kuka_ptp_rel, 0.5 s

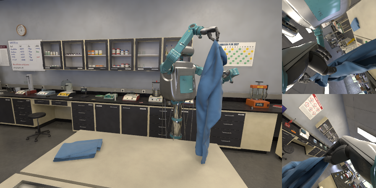R joints 106 29 -44 96 52 -99 34, 498 -162 1006, 54 0 -84, 82 22 53, 0, tips 14 37 125, 21 47 125, 2 47 126. L joints 59 41 -51 97 141 -57 -140, 444 36 730, 46 -86 -21, 85 50 -16, 36, tips 15 -21 125, 21 -72 126, 4 -72 125. Torso joints 698. Base. Camera 1112 -1147 778, -85 49 -18, 49 87 1

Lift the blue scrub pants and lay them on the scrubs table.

R: PTP_REL {A1 2.01, A2 -2.90, A3 -5.31, A4 1.38, A5 -8.31, A6 -7.32, A7 9.34}
L: PTP_REL {A1 -1.72, A2 -2.42, A3 2.14, A4 -3.64, A5 -1.38, A6 -4.65, A7 -1.71}
L: GRIP(36.1)
